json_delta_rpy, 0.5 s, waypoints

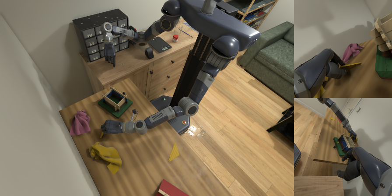R 465 -300 132, 5 15 -99, 34 93 16, 21, tips 15 22 124, 15 72 126, 6 43 74, -10 40 66, -21 39 60. L 723 79 32, 47 -40 -79, -65 45 -62, 0, tips 15 -36 124, 17 -51 125, 7 -44 71, -10 -41 63, -22 -39 57. Base. Camera 777 496 904, -37 -44 -82, -83 55 8

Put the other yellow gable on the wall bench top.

{"right": {"position": {"x": -0.1, "y": 0.2, "z": 0.2}, "thumb": {"thumb_x": 0.1, "thumb_y": 0.0, "thumb_z": 0.0}, "index": {"index_x": -0.1, "index_y": 0.1, "index_z": 0.0}, "middle": {"middle_x": 0.0, "middle_y": -0.1, "middle_z": 0.0}, "ring": {"ring_x": -0.1, "ring_y": -0.4, "ring_z": 0.0}, "little": {"little_x": 0.3, "little_y": 0.0, "little_z": 0.0}}, "left": {"position": {"x": 0.0, "y": -1.5, "z": 1.2}, "rotation": {"roll": 0.1, "pitch": 0.0, "yaw": -0.1}, "thumb": {"thumb_x": 0.7, "thumb_y": -4.5, "thumb_z": -1.3}, "index": {"index_x": 0.8, "index_y": 4.7, "index_z": -1.6}, "middle": {"middle_x": 0.0, "middle_y": 0.0, "middle_z": -0.1}, "ring": {"ring_x": 0.0, "ring_y": -0.1, "ring_z": -0.1}, "little": {"little_x": 0.2, "little_y": 0.0, "little_z": -0.1}}}
